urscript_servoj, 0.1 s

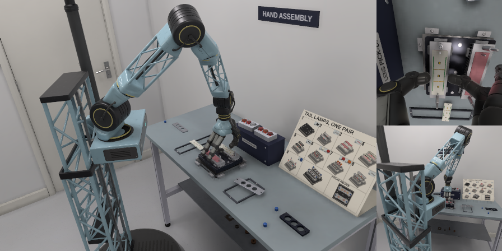R joints 19 44 39 126 -59 30 -143, 562 118 68, 1 0 -100, -88 -48 -1, 36, tips 0 -31 158, 30 124 157, 0 29 160, -30 122 160. Torso joints 603. Base. Camera 405 -1268 936, -1 89 -46, 99 -4 -10
servoj([0.3336, 0.7641, 0.6728, 2.1936, -1.0243, 0.5320, -2.5027])
rq_move(194)
set_thumb([0.000, -0.031, 0.158])
set_index([0.030, 0.124, 0.157])
set_middle([0.000, 0.029, 0.160])
set_ring([-0.030, 0.122, 0.160])
set_torso([0.603])
set_base([0.000, 0.000, 0.0000])

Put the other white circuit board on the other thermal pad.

servoj([0.3558, 0.7427, 0.7019, 2.1991, -0.9951, 0.5509, -2.5265])
rq_move(190)
set_thumb([0.000, -0.032, 0.158])
set_middle([0.000, 0.030, 0.160])
set_ring([-0.030, 0.125, 0.157])
set_base([0.000, 0.000, -0.0002])
